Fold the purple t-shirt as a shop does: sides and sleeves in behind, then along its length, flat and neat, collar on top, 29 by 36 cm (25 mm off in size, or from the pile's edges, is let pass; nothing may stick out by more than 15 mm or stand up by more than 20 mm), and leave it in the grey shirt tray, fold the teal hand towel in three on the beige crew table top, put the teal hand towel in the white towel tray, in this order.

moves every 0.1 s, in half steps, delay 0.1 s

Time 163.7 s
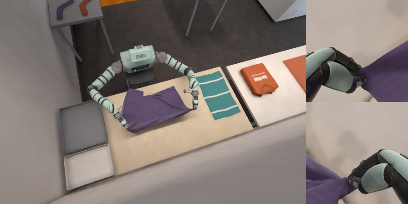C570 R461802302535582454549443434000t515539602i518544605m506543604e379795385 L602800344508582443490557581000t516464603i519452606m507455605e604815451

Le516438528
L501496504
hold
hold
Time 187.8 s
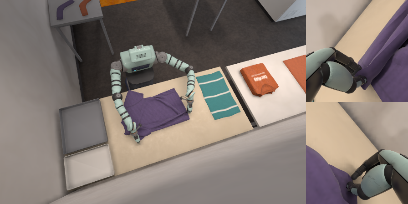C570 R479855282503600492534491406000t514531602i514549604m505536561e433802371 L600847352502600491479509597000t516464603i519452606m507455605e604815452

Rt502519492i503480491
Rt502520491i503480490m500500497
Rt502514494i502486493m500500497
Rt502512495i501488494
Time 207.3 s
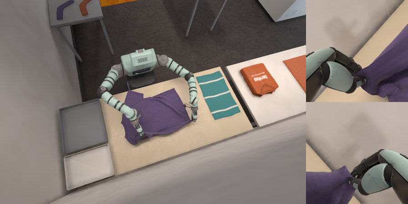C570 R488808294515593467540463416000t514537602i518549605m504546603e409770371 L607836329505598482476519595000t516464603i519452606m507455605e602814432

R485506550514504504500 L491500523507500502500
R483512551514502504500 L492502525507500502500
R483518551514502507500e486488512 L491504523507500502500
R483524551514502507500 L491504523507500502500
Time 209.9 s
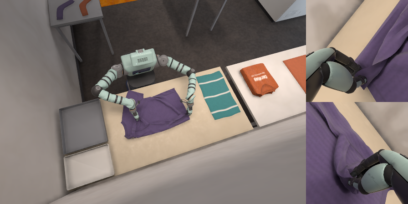C570 R476845334500600500538500407000t514537603i518549605m504545604e399773373 L600849348499600500475500597000t516464603i519452606m507455605e608815443

hold
L498496501
hold
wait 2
R501468483496500498500 L502486496499500498500
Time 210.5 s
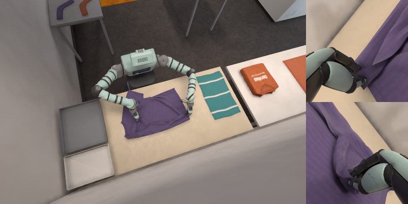C570 R476845334500600500538500407000t514537603i518549605m504545604e399773373 L600849348499600500475500597000t516464603i519452606m507455605e608815443

R506440464493500498500e508478506 L504476489496500498500
R508434457492500497500 L504474486496500498500
R509436455492500497500 L504476486496500498500
R509442453490500498500 L505476485496500498500
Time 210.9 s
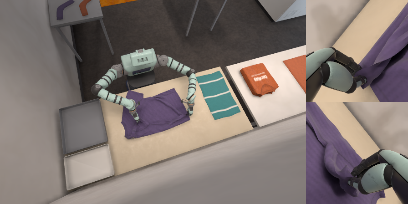C570 R477834326502600495538495407000t514537603i518549605m504545604e400769374 L601845345500600498475502597000t516464603i519452606m507455605e607814441

R508446451489500496500 L505478485496500498500
R508450448490500495500 L506480482493500498500
R510456447492500497500 L506480482493500498500
R511462446490500498500 L506482482496500498500
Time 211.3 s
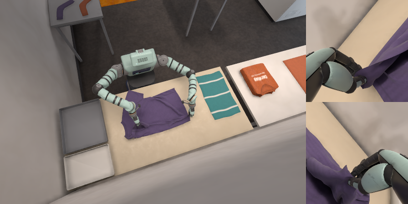C570 R480822312505599489537488408000t514537603i518549605m504545604e403768373 L603840340502600494475507597000t516464603i519452606m507455605e605814438

R513466444489500496500 L506486482496500498500
R515472437486498493500 L507488478494500500500
R515476429484498493500 L508488475493500498500
R516480420484498493500 L508488472493500498500
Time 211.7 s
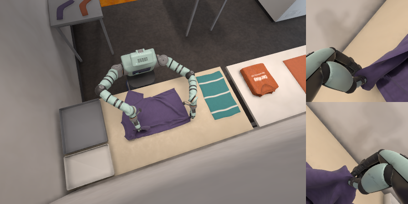C570 R483816299508598481538480410000t514537603i518549605m504545604e410770370 L605838335502600491476510597000t516464603i519452606m507455605e603814434

R519482415484496493500 L508488469493500498500
R520482419482496492500 L509490471495500497500
R517486428481498493500 L508492475495500497500
R511490446481498493500 L506492482493500498500
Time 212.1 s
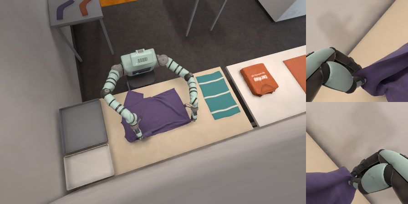C570 R488812280514595471539468414000t514537603i518549605m504545604e421777365 L607837328504599487476514596000t516464603i519452606m507455605e600813428

R507492468484496493500 L502492490
R500496494495500497500
R493500516507502502500 L497496508503500500500
R487504537512502505500 L496500517506500500500
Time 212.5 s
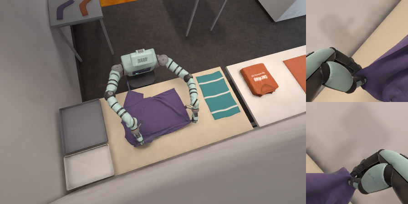C570 R490812275516592465539461416000t514537603i518549606m504545604e422779365 L608836326504599485476516596000t516464603i519452606m507455605e599813428

R485506553512502505500 L493502522507500502500
R481510564514502507500 L490502525507498502500
R479512571515504505500 L489502528506500500500
R477516575516504507500e470478515 L491504529506500500500
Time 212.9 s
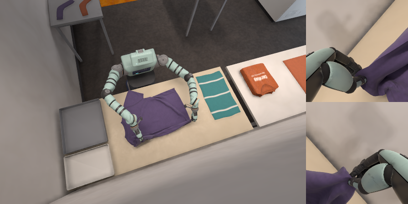C570 R486814286512596474538471412000t514537603i518549606m504545604e414773368 L607837330503599489476511596000t516464603i519452606m507455605e601813431

R479520574516502507500e473480515 L491506529507500502500
R482520568516502507500 L491506526507500502500
R481522561516502507500 L492506525505500503500
R485528553514502507500 L491510523505500503500
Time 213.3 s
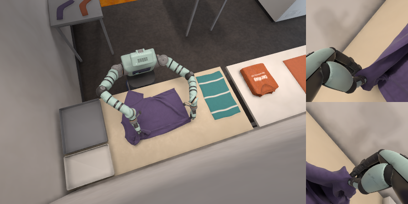C570 R482819301507598484538483409000t514537603i518549605m504545604e407769371 L605839336502600494476506597000t516464603i519452606m507455605e604814435

R487532546511500504500 L491510521504500502500
R490542543511500504500 L493514519503500500500
R488550542510500505500 L491516521503500500500
R488556539508500503500 L491518521504500502500e505502509
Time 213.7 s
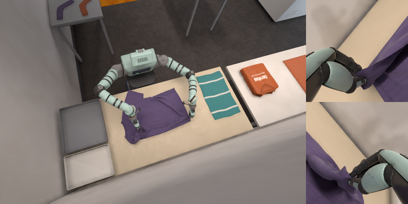C570 R479828311503600492538491408000t514537603i518549605m504545604e404770372 L603843341501600496475504597000t516464603i519452606m507455605e605815438

R492564536510500502500 L493520519504500502500
R492568533510500502500 L493522519504500502500
R492566531508500503500 L493522516504500502500
R496538520 L496512511503500500500
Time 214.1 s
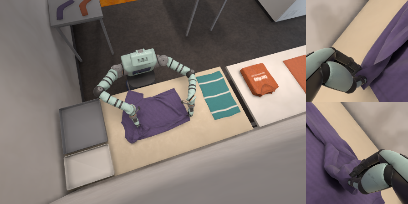C570 R477843319501600498538498407000t514537603i518549605m504545604e403775370 L602849345500600499475500597000t516464603i519452606m507455605e607816441

R498510507503500500500m500491496
hold
Rt503529482
hold
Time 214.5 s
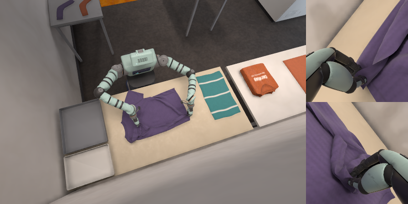C570 R477846321500600500538500407000t514537603i518549605m504545604e403776370 L601850345500600500475500597000t516464603i519452606m507455605e607816441

hold
R497508508 L498500501
R496518514 L500502500
R496516514
R496510511 L498500501
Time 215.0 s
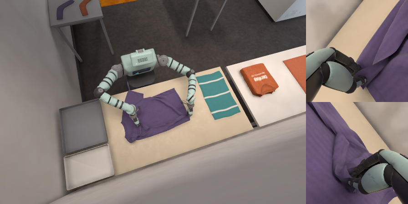C570 R476850322500600500538500407000t514537603i518549605m504545604e402777370 L602851345500600500475500597000t516464603i519452606m507455605e607816441

R497504505t502522489i499482492m499495497 Lt500479490i497518492m497507496
Rt500505497i499492497m499501499 Lt498494498i498507497m497501499
Rt499493501i501500500m499505501 Lt497506501i498499499m497496500
Rt500491502i503501500m500506502 Lt497508502i497498500m498494501
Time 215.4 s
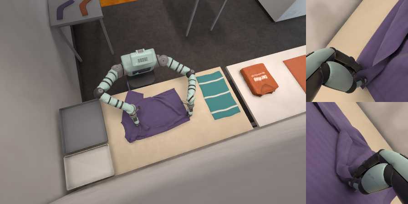C570 R476851323500600500538500407000t513536603i515549605m503545603e402777370 L601851345500600500475500597000t515464603i520452606m505455605e607816441

Rt499492502i502501500m500505502 L498496501t498508502i498498500
Rt500494501i501502500m500503501 Lt499506501i499497500m499496500
Rt500495500i500505500m500504500 Lt500505500i500495500m500495500
Ri500504500
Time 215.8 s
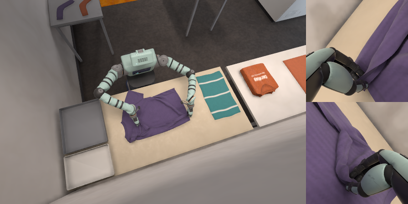C570 R476851323500600500538500407011t513527605i518551605m503551605e402777370 L601851345500600500475500597011t513473605i517449605m503449605e607816441

hold
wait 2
Rt500498500i500502500m500502500 Lt500502500i500498500m500498500
Rt500495500i500505500m500505500 Lt500505500i500495500m500496500
Li500496500
